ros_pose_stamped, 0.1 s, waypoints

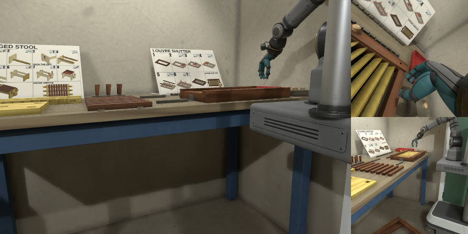R 540 -148 892, 1 0 -100, 98 -19 1, 31, tips 13 18 104, 18 61 105, 3 61 105. Base. Camera -389 582 893, 94 -29 -17, -30 -95 -2
pose: {position: {x: 0.5400, y: -0.1479, z: 0.8916}, orientation: {x: 0.770, y: 0.638, z: 0.005, w: 0.005}}
gripper: {position: 0.0308}
thumb: {thumb_x: 0.0127, thumb_y: 0.0176, thumb_z: 0.1043}
index: {index_x: 0.0178, index_y: 0.0609, index_z: 0.1053}
middle: {middle_x: 0.0031, middle_y: 0.0611, middle_z: 0.1055}
base: {forward: 0.0000, left: 0.0000, turn_left: 0.000}

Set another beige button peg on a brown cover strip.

pose: {position: {x: 0.5113, y: -0.2171, z: 0.8878}, orientation: {x: 0.826, y: 0.563, z: 0.003, w: 0.005}}
gripper: {position: 0.0307}
thumb: {thumb_x: 0.0125, thumb_y: 0.0177, thumb_z: 0.1043}
index: {index_x: 0.0177, index_y: 0.0610, index_z: 0.1052}
middle: {middle_x: 0.0031, middle_y: 0.0611, middle_z: 0.1046}
base: {forward: -0.0001, left: 0.0000, turn_left: 0.001}
